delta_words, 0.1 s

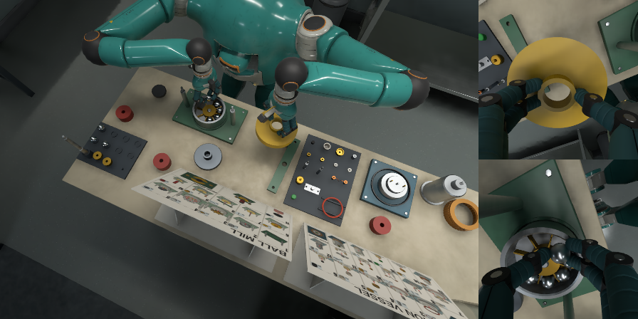R -112 842 542, -1 100 1, 71 0 70, 17, tips 0 -17 145, 12 17 146, -12 16 147. L 115 733 380, 0 100 0, -60 0 80, 36, tips 0 27 145, 12 -26 146, -12 -27 146. Base. Camera 917, 0 94 34, 100 0 0

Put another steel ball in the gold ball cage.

R open 2t500498500i500502500m500502500 L up 1 close 15t500476491i500520493m500520493 B500500500
